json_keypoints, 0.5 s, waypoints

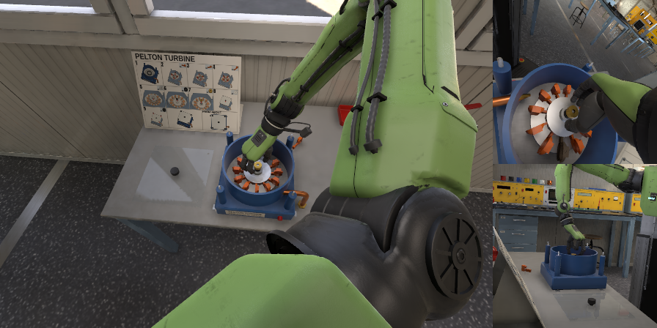R 372 -293 137, 4 -10 -99, 4 99 -10, 40, tips 15 19 124, 23 74 125, 6 74 125, -10 40 66. Base. Head -37 57. Camera 105 -43 707, 43 -33 -84, -61 -80 0
{"arm": {"points": [367.2, -281.3, 256.7, 371.0, -323.0, 140.4, 373.4, -263.4, 134.5], "thumb": [14.8, 19.2, 124.4], "index": [23.4, 74.1, 125.3], "middle": [5.8, 74.2, 125.3], "ring": [-9.9, 40.5, 65.7]}, "base": [0.0, 0.0, 0.000], "head": [-0.651, 1.000]}

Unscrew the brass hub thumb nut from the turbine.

{"arm": {"points": [372.4, -293.0, 256.1, 355.2, -317.7, 136.2, 390.3, -269.4, 136.1], "thumb": [14.9, 19.2, 124.4], "index": [23.3, 74.0, 125.4], "middle": [5.8, 74.7, 125.2], "ring": [-9.9, 40.5, 65.8]}, "base": [0.1, 0.0, 0.000]}
